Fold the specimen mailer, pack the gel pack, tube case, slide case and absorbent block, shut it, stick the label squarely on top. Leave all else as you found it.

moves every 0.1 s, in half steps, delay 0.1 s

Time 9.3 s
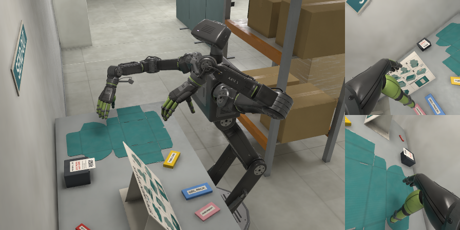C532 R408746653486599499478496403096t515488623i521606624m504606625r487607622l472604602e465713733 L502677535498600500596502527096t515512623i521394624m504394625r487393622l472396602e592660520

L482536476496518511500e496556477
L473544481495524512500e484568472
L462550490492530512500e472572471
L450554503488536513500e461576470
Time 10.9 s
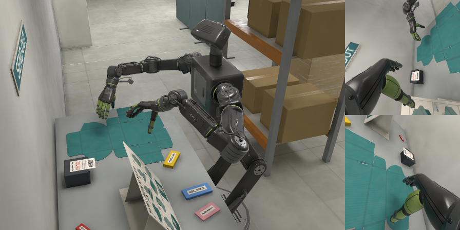C532 R408746653486599499478496403096t515488623i521606624m504606625r487607622l472604602e465713733 L461703557451585481568523430096t515512623i521394624m504394625r487393622l472396602e554699507

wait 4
L503498500
hold
L504496502
hold
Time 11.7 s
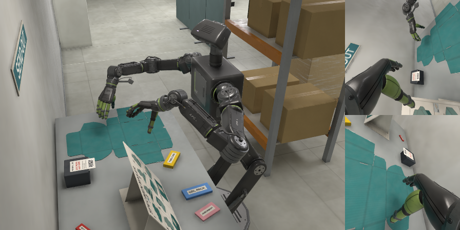C532 R408746653486599499478496403096t515488623i521606624m504606625r487607622l472604602e465713733 L461703557451585481568524430096t515512623i521394624m504394625r487393622l472396602e554699507

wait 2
Li499500500m500507500r500502500
Li497500500m500533494r500520501l501508504
Li495500500m501555473r501552487l503537506
Li495500500m502551457r502562457l507561486
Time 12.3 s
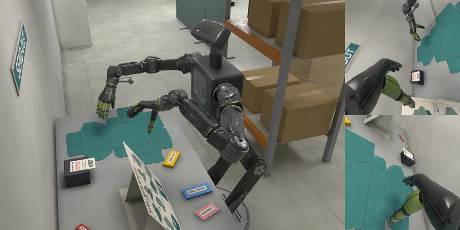C532 R408746652486599499478496403096t515488623i521606624m504606625r487607622l472604602e465713733 L461703558451585481568524430096t515512623i520394624m504405625r487399622l472397603e554699507

Lm502528461r502542447l506554460
Lm501509478r502514461l505527456
Lm501503491r501502487l501504474
Lm500501494r500500498l500500491
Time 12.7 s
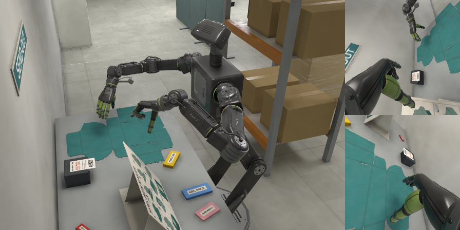C532 R408746652486599499478496403096t515488623i521606624m504606625r487607622l472604602e465713733 L461703558451585481568524430072t515512623i515395624m506456580r490460571l479462572e554699507

Lm500500496r500500498
Lr500499497l500500498
Lr500500498l500500498
Ri499500500m500496500 Lr500500498
Ri498500500m500476497r500484501l500495502 Ll500500498
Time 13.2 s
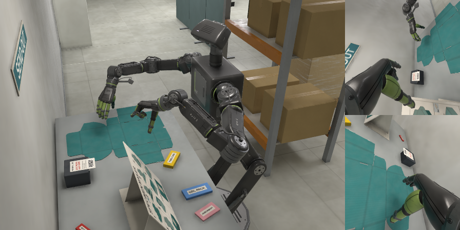C532 R408746652486599499478496403096t515488623i521606624m504606625r487607622l472604602e465713733 L461703558451585481568524430072t515512623i515395624m506457574r490460567l479461562e554699507

Ri496500500m501449480r500456492l502471507
Ri495500500m502445456r502438465l506442491
Rm502466456r503452448l507441463
Rm501488473r502478457l505467455
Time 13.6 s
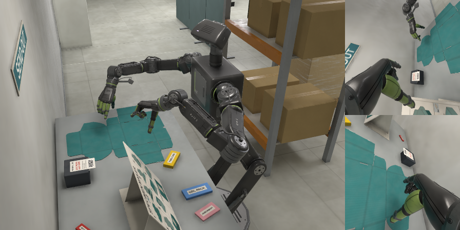C532 R408746652486599499478496403078t515488623i517606624m505556605r488561612l474572608e465713733 L461703558451585481568524430072t515512623i515395624m506457574r490460566l478461560e554699507

Rr501496480l501493467
Rm500499495l500500489
Rr500500498l500500495
Rr500501496
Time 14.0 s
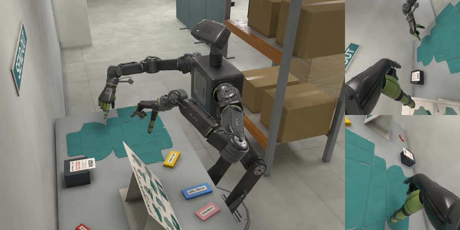C532 R408746652486599499478496403071t515488623i515604624m506544577r490539570l479539562e465713733 L461703558451585481568524430072t515512623i515395624m506457574r490460566l478461560e554699507

Rr500500498l501500498
Rr500500498l501500499
Rr500500499
Rr500501499 B496493500
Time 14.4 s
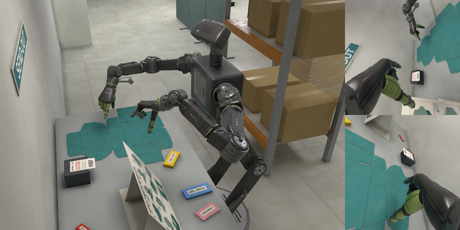C532 R408746653486599499478496403071t515488623i515604624m506544574r490539567l479538560e465713733 L461703558451585481568524430072t515512623i515395624m506457574r490460566l478461560e554699507

B490482501
B483470501
B478459501
B473452501
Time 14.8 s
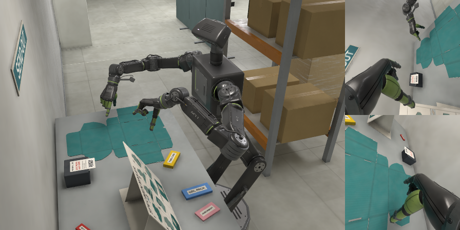C532 R410746661486599500478497402071t515488623i515604624m506544574r490540566l479539559e467713741 L464704566451585481568524430072t515512623i515395624m506457574r490460566l478461560e555699515

B471448502
B471448502
L501502492 B474452502
B477458501
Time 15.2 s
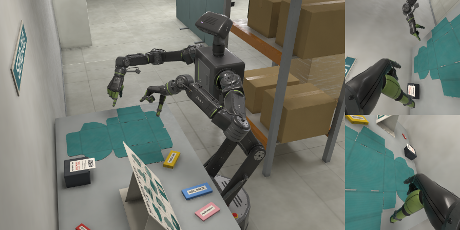C532 R415745688486599499479496402071t515488623i515604624m506544574r490540566l479539559e472713765 L469703593451585480568524431072t515512623i515395624m506457574r490460566l478461560e561699539

B482467501
B489479501
B495492500
hold
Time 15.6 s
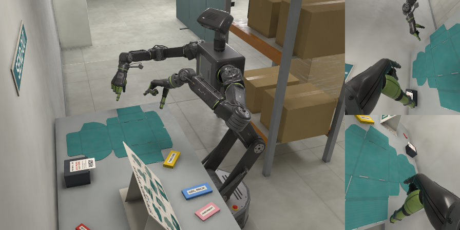C532 R418746701486599499479496402071t515488623i515604624m506544574r490540566l479539559e474713781 L472703607451585480568523431072t515512623i515395624m506457574r490460566l478461560e565699556

hold
hold
hold
hold
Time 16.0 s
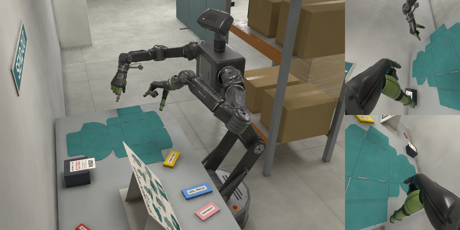C532 R418746699486599500479497402071t515488623i515604624m506544574r490540566l479539559e474713781 L472704605451585481568524431072t515512623i515395624m506457574r490460566l478461560e565699556

hold
hold
hold
hold
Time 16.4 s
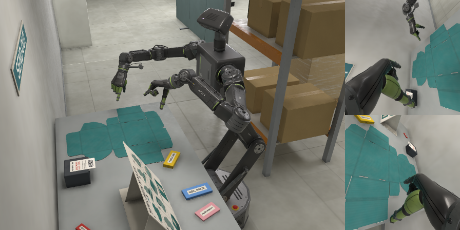C532 R418746700486599499479496402071t515488623i515604624m506544574r490540566l479539559e475713781 L472703606451585481568524431072t515512623i515395624m506457574r490460566l478461560e565699556

hold
hold
hold
hold
hold
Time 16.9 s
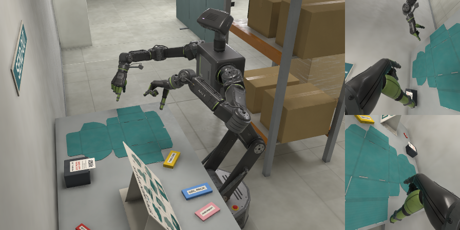C532 R418746700486599499479496402071t515488623i515604624m506544574r490540566l479539559e475713781 L472703606451585481568524431072t515512623i515395624m506457574r490460566l478461560e565699556

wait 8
R490518488494486500500t500503501i500497501 L479532494503508495500t500497501i500503501
R478536474489470499500t500511501i500490501 L457566487505518490500t500495502i500506502
R470546468489466499500t500511501i500495501 L444582484507522486500
R469546466489466499500t500512500i500492500 L444580484507520486500t500495501i500508501
